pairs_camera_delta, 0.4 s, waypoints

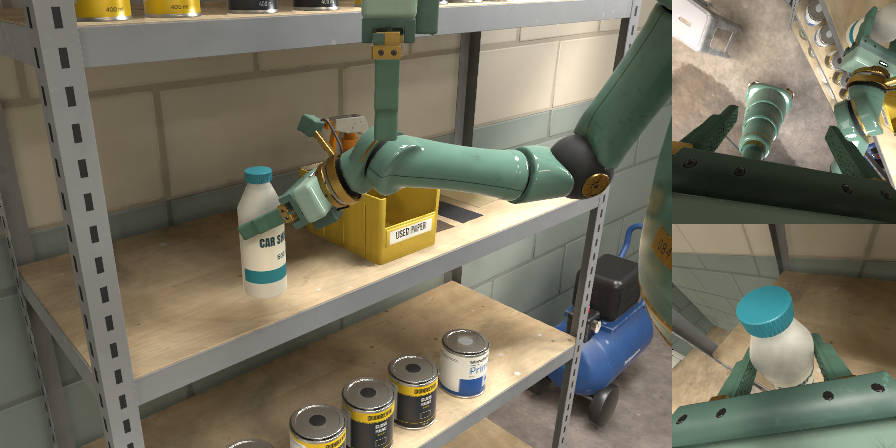R -109 -6 860, -83 37 42, 28 -38 88, 64. L 51 -111 610, 1 93 38, 10 -38 92, 110. Camera 468, -1 -93 -38

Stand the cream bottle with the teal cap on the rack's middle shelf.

R: position x=-95 y=+24 z=-34 rotation rx=-0.5 ry=-7.4 rz=-3.0 grip=-10 | L: position x=+0 y=+0 z=+0
